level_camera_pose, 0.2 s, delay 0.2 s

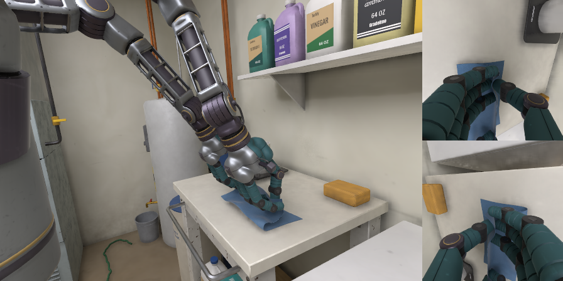R 167 343 696, 43 88 19, -80 47 -37, 0, tips 0 -10 232, 37 2 232, 0 16 237, -37 2 233. L 80 345 897, 42 88 20, 80 -47 38, 0, tips 0 15 232, 37 1 232, 0 -12 237, -37 -2 233. Camera 424, -2 18 98, 100 9 0
R542586424543588519420547463000t500500500i500500500m500500500r500500500 L520586474542588520580453538000t500500500i500500500m500500500r500500500

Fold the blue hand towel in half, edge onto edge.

R546591426543588519420547463000t500512494m500485495r500497499 L524591477543588520580453537000t500488495i500499500m500512496r500502499
